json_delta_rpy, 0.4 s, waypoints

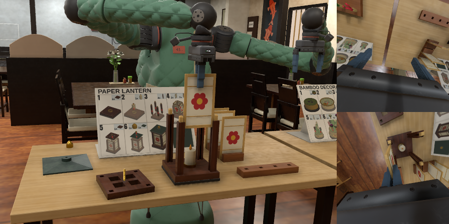R 867 -215 337, 0 0 -100, -100 1 0, 4. L 687 346 366, 0 0 -100, 0 -100 0, 110. Base. Camera 1858 -632 473, -93 30 -21, 30 95 3

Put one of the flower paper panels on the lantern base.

{"right": {"position": {"x": 0.6, "y": 1.5, "z": -98.0}, "rotation": {"roll": 0.1, "pitch": 0.0, "yaw": 0.0}, "grip": 0.00}, "left": {"position": {"x": 0.5, "y": -0.3, "z": -0.2}}}
